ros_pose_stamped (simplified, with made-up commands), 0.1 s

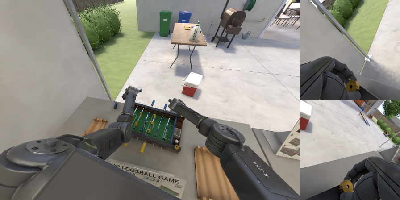R 603 -46 100, 1 -1 -100, 61 -80 1, 17, tips 11 23 104, 20 54 105, 5 53 104, -9 35 47, -18 35 43. L 590 404 103, -1 0 -100, -40 -91 0, 17, tips 14 -24 104, 21 -53 105, 5 -55 105, -8 -35 47, -18 -35 43. Base. Camera 128 30 747, 62 24 -75, 36 -93 0
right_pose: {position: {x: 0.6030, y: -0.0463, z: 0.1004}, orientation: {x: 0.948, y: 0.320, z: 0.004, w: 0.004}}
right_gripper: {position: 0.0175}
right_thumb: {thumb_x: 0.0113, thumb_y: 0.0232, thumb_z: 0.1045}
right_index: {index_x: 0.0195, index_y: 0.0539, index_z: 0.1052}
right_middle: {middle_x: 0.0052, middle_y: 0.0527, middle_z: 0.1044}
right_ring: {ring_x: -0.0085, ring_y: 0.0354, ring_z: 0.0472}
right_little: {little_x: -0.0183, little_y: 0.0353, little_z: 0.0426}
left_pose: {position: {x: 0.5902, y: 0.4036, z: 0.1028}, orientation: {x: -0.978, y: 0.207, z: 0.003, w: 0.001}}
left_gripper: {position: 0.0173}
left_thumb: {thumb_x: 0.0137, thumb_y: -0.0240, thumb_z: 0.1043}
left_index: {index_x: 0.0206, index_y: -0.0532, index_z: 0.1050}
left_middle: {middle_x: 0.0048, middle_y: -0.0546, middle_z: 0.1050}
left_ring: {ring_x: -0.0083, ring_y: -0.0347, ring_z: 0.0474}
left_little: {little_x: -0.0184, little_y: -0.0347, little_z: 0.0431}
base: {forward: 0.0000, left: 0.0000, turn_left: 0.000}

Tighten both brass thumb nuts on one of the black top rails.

right_pose: {position: {x: 0.6025, y: -0.0460, z: 0.1024}, orientation: {x: 0.935, y: 0.355, z: -0.001, w: 0.000}}
right_gripper: {position: 0.0042}
right_thumb: {thumb_x: 0.0119, thumb_y: 0.0242, thumb_z: 0.1045}
right_index: {index_x: 0.0195, index_y: 0.0535, index_z: 0.1052}
right_middle: {middle_x: 0.0052, middle_y: 0.0528, middle_z: 0.1044}
right_ring: {ring_x: -0.0086, ring_y: 0.0355, ring_z: 0.0471}
right_little: {little_x: -0.0180, little_y: 0.0353, little_z: 0.0424}
left_pose: {position: {x: 0.5897, y: 0.4037, z: 0.1040}, orientation: {x: -0.986, y: 0.170, z: 0.004, w: 0.000}}
left_gripper: {position: 0.0039}
left_thumb: {thumb_x: 0.0137, thumb_y: -0.0250, thumb_z: 0.1043}
left_index: {index_x: 0.0206, index_y: -0.0527, index_z: 0.1050}
left_middle: {middle_x: 0.0048, middle_y: -0.0541, middle_z: 0.1050}
left_ring: {ring_x: -0.0084, ring_y: -0.0347, ring_z: 0.0471}
left_little: {little_x: -0.0178, little_y: -0.0339, little_z: 0.0437}
